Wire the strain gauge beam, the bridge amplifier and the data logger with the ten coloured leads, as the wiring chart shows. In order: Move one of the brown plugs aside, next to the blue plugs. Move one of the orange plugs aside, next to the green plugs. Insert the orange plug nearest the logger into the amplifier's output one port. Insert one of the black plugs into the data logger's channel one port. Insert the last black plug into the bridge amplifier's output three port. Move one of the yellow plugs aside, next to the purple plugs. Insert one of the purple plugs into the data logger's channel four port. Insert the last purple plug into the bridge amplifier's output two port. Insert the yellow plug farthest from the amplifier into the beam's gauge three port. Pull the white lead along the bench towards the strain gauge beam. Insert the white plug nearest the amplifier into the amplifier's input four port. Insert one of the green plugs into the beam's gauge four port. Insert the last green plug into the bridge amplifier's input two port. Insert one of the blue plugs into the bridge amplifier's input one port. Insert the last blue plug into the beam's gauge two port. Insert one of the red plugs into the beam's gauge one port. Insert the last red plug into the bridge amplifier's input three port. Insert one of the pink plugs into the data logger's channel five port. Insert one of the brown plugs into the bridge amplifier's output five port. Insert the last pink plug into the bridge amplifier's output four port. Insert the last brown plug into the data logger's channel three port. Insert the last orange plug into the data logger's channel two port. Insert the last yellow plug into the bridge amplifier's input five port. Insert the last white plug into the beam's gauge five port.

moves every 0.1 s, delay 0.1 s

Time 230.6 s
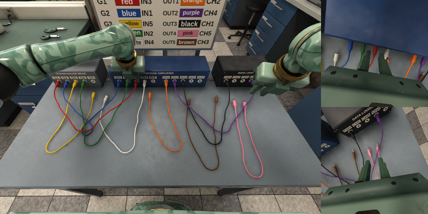C553 R586589332511594531596499471023e631528263 L473598357502595530600498500023e412546301 E500553

R508516507501503500500 L460484476
R505509504 L456485474500500500500
R503504501500501500500 L454485473
R501501500 L453486472500500500500
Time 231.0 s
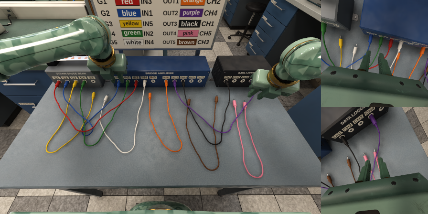C553 R590597335512594531594499467023e631531264 L458591347502595532600498500023e396542293 E500553

L453486473501500500500
L455487474
L458488476500500501500
L463490478
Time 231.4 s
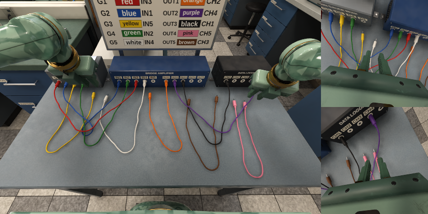C553 R591597335512594531594499467023e631531265 L438585336503594533600497500023e379539277 E500553

L469492481
L475494484500500500500
L482495489
L489497494
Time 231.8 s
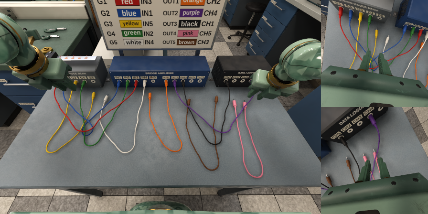C553 R591597335512594531594499467023e631531265 L425581328502594534600498500023e370537263 E500553

L495498497
hold
hold
L500500500
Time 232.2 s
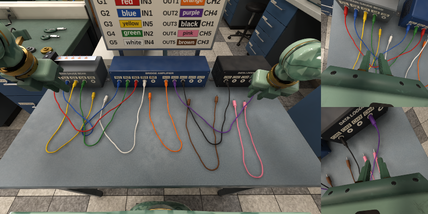C553 R591597335512594531594499467023e631531265 L422580326502594534600498500023e369537260 E500553

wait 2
R499501495500500500497
R497504488
R494508478500499500500
R492511471
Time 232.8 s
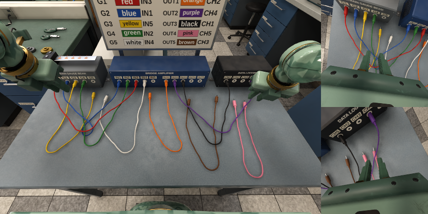C553 R590598333512594531594499467020e631531264 L422580326502594534600498500023e369537260 E500553

R492512470500499500500
R493513474500498500500
R496519485
R499525495e498505504
